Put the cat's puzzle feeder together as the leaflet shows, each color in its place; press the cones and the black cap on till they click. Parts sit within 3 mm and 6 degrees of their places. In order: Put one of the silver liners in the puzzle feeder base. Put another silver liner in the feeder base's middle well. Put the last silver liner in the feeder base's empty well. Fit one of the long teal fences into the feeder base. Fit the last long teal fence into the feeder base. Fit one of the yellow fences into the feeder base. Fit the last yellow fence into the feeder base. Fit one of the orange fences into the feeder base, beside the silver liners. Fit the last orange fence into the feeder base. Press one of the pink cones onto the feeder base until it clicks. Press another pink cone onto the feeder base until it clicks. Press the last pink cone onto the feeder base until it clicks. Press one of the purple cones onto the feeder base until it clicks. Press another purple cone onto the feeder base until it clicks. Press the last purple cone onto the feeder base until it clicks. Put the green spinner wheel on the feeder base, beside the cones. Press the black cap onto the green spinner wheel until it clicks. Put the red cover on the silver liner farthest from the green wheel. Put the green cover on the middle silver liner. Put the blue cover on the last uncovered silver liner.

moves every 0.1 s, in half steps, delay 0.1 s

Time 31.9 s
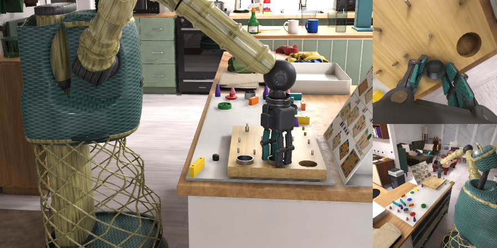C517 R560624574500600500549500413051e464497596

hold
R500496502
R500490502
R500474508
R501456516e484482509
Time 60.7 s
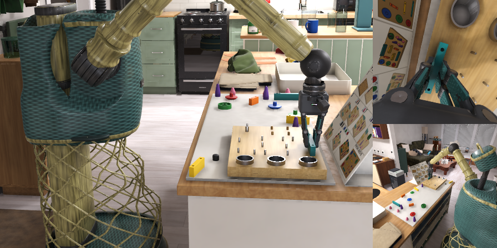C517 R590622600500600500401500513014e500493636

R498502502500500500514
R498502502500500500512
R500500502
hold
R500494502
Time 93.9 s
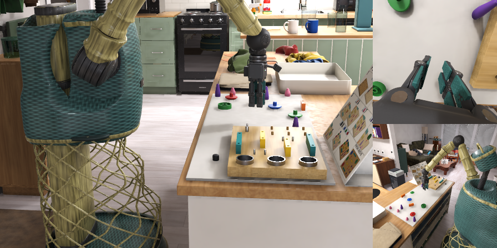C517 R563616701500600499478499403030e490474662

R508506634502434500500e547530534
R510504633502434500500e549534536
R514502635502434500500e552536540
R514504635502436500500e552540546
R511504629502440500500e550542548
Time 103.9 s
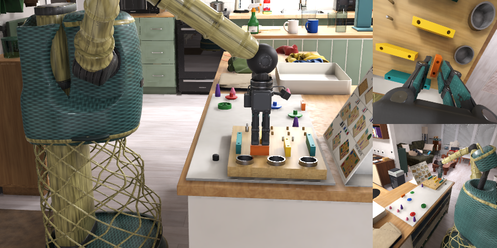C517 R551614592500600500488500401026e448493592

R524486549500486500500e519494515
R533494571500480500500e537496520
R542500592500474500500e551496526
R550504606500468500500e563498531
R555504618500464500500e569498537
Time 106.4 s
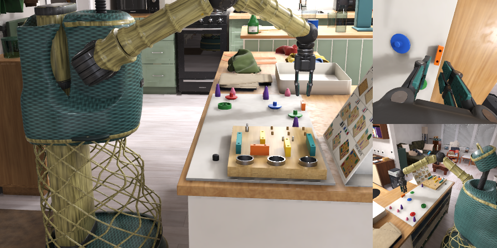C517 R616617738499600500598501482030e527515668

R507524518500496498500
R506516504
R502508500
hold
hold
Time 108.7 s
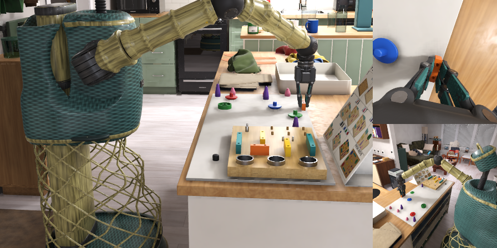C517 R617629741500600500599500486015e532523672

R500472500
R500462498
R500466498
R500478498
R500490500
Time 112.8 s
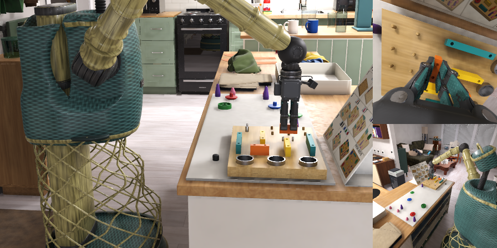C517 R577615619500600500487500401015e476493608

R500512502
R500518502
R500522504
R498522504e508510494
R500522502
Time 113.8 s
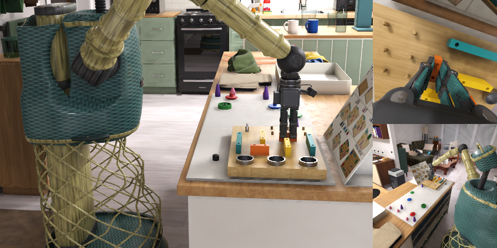C517 R577621619500600500487500401015e478495608

hold
R500498502
R498494502
R498488500
R498478500
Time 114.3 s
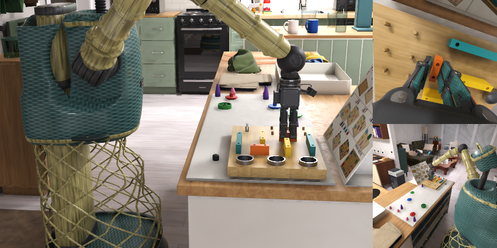C517 R577621619500600500487500401026e478495608

R498462502
R498460510
R497472522
R496488542500500500514e499488514
R493496564e507486522
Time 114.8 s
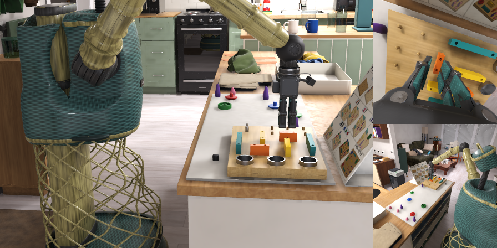C517 R576613624500600500487500401026e475490610

R490498586e512478537
R486498605e518472549
R485500623e521470561
R486504636e529472571
R486506640e531474575
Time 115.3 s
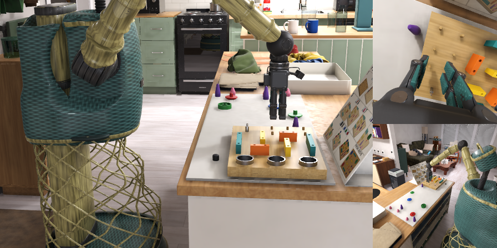C517 R572613654500600500487500401040e481483626

R482502637e527476575
R478498635e523476575
R476496637e521476579
R480498635e523480581
R486500634e525488583
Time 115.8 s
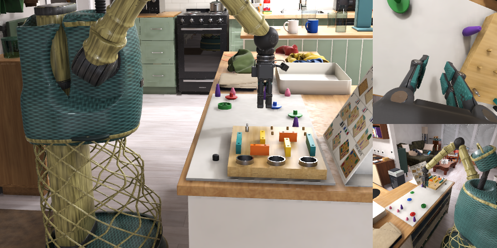C517 R567613691500600499487499401040e488476649

R488504634e526494585
R486506636e526496587
R482504637e522496591
R478500637e514496591
R476500635e510500589
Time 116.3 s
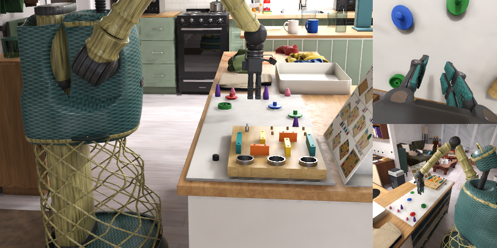C517 R562615729500600499487499401040e494474675

R480500635e510504589
R482502635e510508591
R480504633e508510588
R478502631e504512588
R478498633e502514588
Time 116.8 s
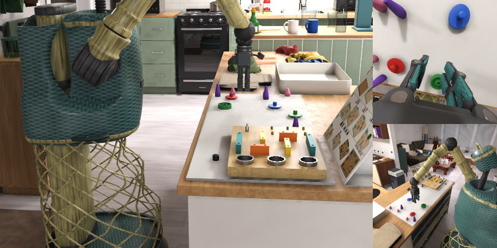C517 R556615765500600499487499401040e495476701

R482498635e502518588
R484500633e513528575
R487502622e534542539
R492502600e541546518
R495502576e540542510
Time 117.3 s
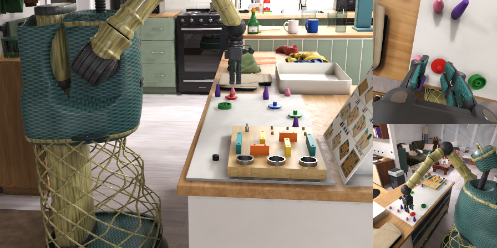C517 R552616797500600499487499401040e499483717

R494502554e528530507
R495508532e518518507
R495516514e516518501
R500518504e518516493
R500512500e519514487
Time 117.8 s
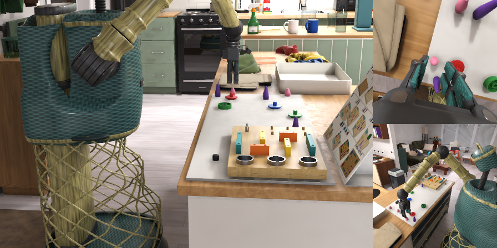C517 R550618807500600500487500401040e506490720

R500504498e512508489
hold
hold
hold
R500502500
R500508500
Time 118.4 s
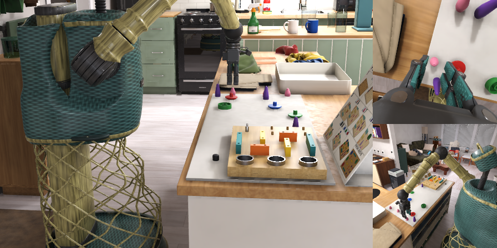C517 R550619807500600500487500401040e508493718

R500522502
R502536504
R502544502
R500544498
R498530498
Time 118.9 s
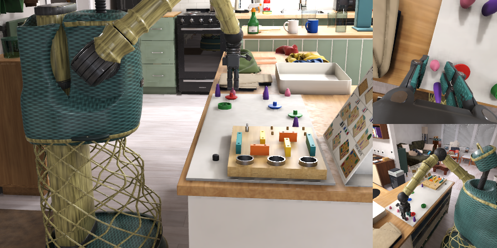C517 R551627807500600500487500401040e510496721

R498514500e508510500
R500506500e506506496
hold
hold
R500498500500500500460
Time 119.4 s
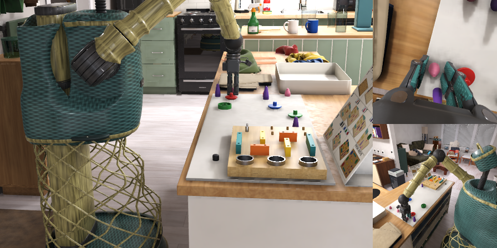C517 R551631807500600500487500401040e512498722

R500500500
hold
R498502500
hold
hold
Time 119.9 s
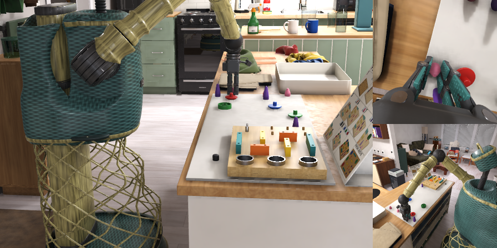C517 R551632807500600500487500401023e512498722

R500500500
R500494500
R500484500
R500470500
R498464500
R498468500
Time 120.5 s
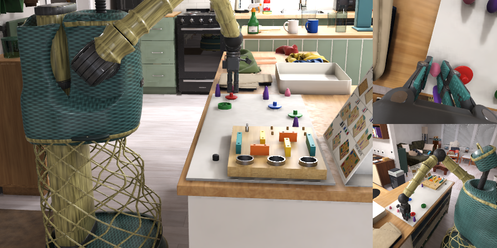C517 R551627807500600500487500401023e510495720

R500478500
R502488500
hold
hold
hold
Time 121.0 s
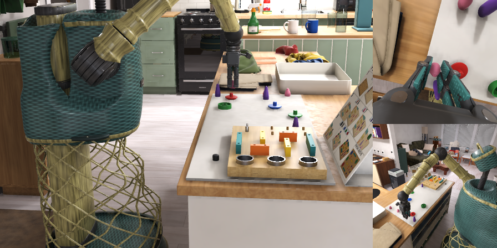C517 R551623807500600500487500401023e509494719

R498496498
R498492494
R503488478
R508486460e502490462
R513490434e504486442
R514496412e501484432
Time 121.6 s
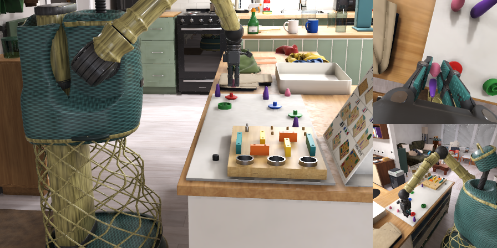C517 R551621802500600500487500401023e509492715

R517494393e498480416
R515492379e494478408
R514492368e490476400
R512494364e486480397
R512496364e482486397
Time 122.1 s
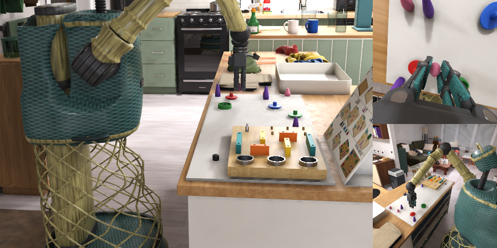C517 R556619769500600501487501401023e507485685

R512494364e478488397
R514494366e476492399
R514494366e474496399
R514494366e470500399
R516492367e466502402
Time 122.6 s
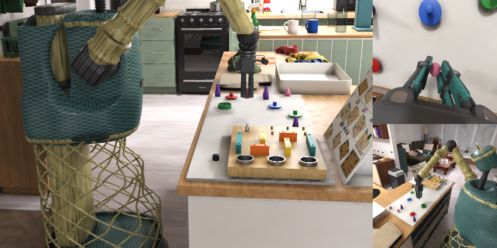C517 R559618735500600501487501401022e502484661

R516490369e464506404
R516490369e460508406
R514494364e458512406
R514496360e456516408
R518494361e456520414
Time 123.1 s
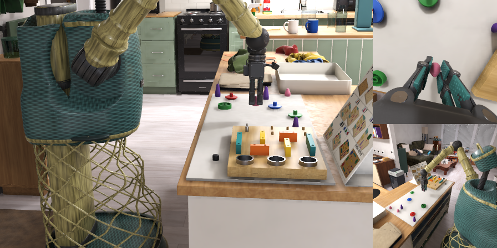C517 R563616694500600501487501401022e488487628

R524490365e455522420
R523490373e461524430
R521492387e466522443
R518494405e474518455
R513496424e479514467
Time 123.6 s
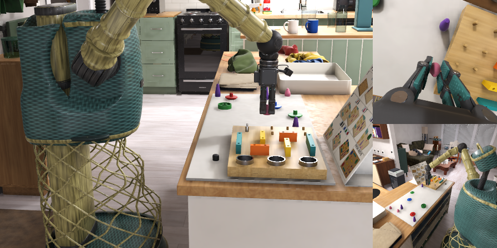C517 R568614660500600501487501401022e478494609

R508500450e487510479
R503504472e494506490
R501510488e500504496
R498516498
R500514500
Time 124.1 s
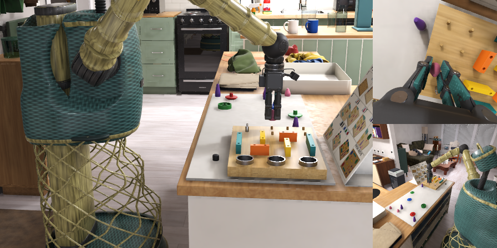C517 R570616650500600500487500401022e477496605

hold
R500500502
hold
hold
hold
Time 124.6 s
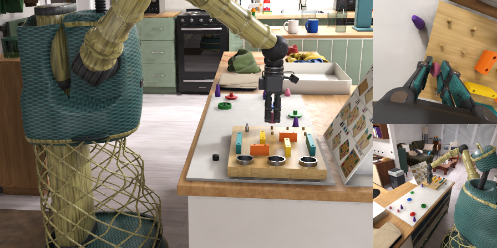C517 R570617650500600500487500401022e477497605

R500506500
R500512500
R498516500
R498518500
R500520500
R500522500
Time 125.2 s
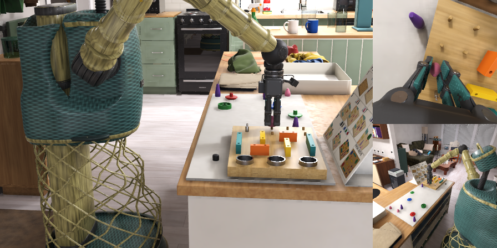C517 R569621650500600500487500401022e478498606

R502520500
R500514502e508510496
R502514500
hold
hold
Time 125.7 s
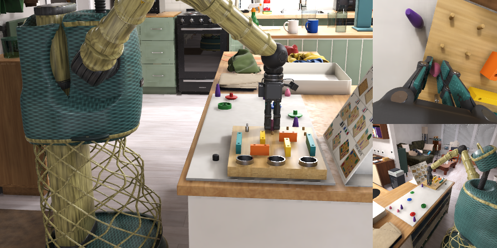C517 R569623650500600500487500401022e480499605

R500510500
R500506500500500500515
R500504500500500500514
hold
hold
R500496502
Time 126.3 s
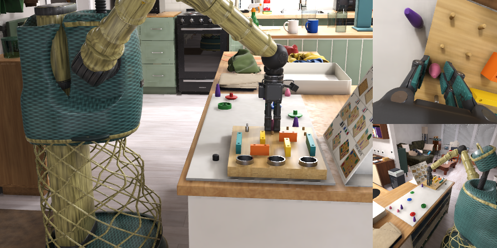C517 R570624650500600500487500401036e480499605

R500492502
R500484500
R500466500
R502450502
R502448506500498500500e480486499
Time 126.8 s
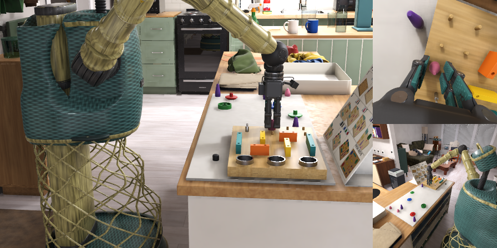C517 R570619650500600500487500401036e477496606

R501460514500496500500e488492501
R503476532500492500500e503492512
R504490554500488502504e521492523
R509496580500482500500e537492536
R512498601500476500500e544492546
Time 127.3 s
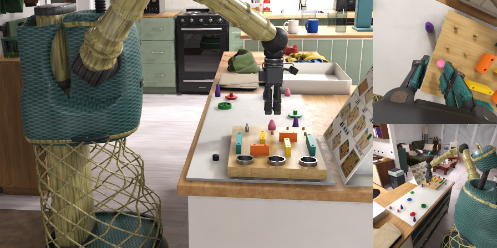C517 R570611657500600500493500400037e477494608

R513500619500472500500e554494558
R515502631500470500500e559498567
R516502637500468500500e561502571
R516502637502466500500e561504573
R518498635502466500500e559508575
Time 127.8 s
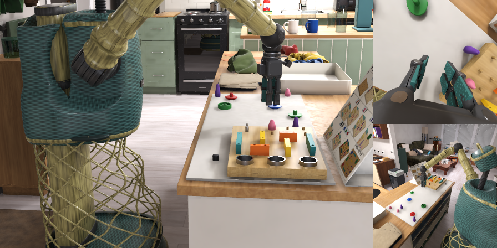C517 R574611689500600499519499402040e493493625

R520494635502468500500e557510576
R518500635502468500500e557514578
R518502635502466498500e555518580
R516500635502466498500e551522584
R516496635500468498500e546522586
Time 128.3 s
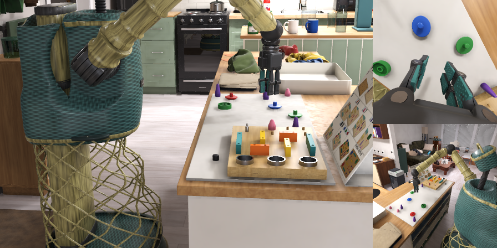C517 R579611730499600500552500414040e511497653

R514494635500468498500e544524588
R510496635502466500500e540526590
R512500633502466500500e538532592
R516500633502468498500e536536594
R519500629502470498500e532538593
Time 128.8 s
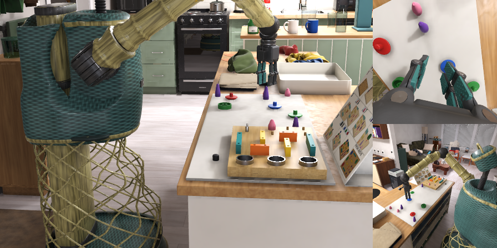C517 R583610767499600499576500435040e522505679

R517500621500470500500e526540593
R514498599500476500500e519534577
R509496574502480498500e512526557
R506500548502486498500e506518536
R507506530502492498500e505514524
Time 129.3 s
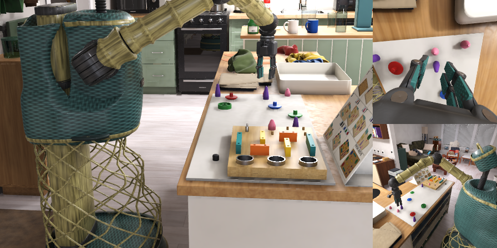C517 R586610793499600499588500453040e527513696

R505514516e505512512
R500522506
R500516500
R500508498
hold
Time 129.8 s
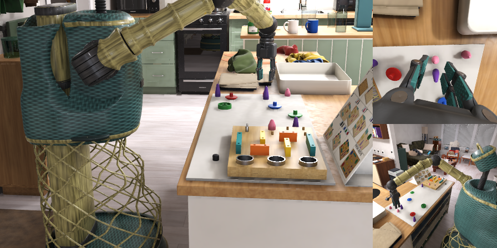C517 R587614797500600500590500457040e528516700

hold
hold
hold
R502506500
R504516500
R502536498
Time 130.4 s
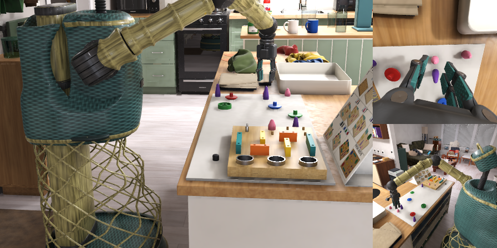C517 R587615797500600500590500457040e529517700

R500554498
R500564500500498500500e516532507
R500560502e516534507
R502540500e510522504
R500520500e504510502
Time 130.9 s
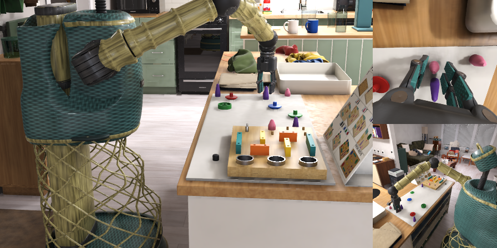C517 R588630797500600500590500457040e532524702

R500506500e502504502
hold
R500500500500500500460
R500498502
R500500502
